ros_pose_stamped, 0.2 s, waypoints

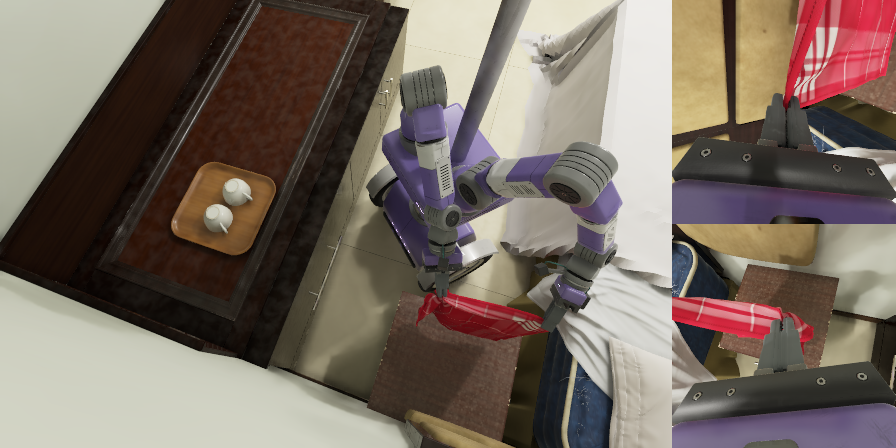R 251 362 391, 27 66 -71, 93 -38 0, 2. L 55 554 393, 64 47 -61, -46 -41 -79, 6. Camera 525 489 1478, -9 -37 -93, -90 42 -8
right_pose: {position: {x: 0.2506, y: 0.3615, z: 0.3909}, orientation: {x: -0.765, y: -0.517, z: -0.319, w: 0.214}}
right_gripper: {position: 0.0020}
left_pose: {position: {x: 0.0554, y: 0.5539, z: 0.3935}, orientation: {x: -0.812, y: 0.384, z: -0.208, w: 0.388}}
left_gripper: {position: 0.0063}

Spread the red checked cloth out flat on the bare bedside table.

right_pose: {position: {x: 0.2506, y: 0.3615, z: 0.3849}, orientation: {x: -0.766, y: -0.519, z: -0.313, w: 0.213}}
right_gripper: {position: 0.0017}
left_pose: {position: {x: 0.0525, y: 0.5570, z: 0.3935}, orientation: {x: -0.812, y: 0.383, z: -0.208, w: 0.388}}
left_gripper: {position: 0.0000}
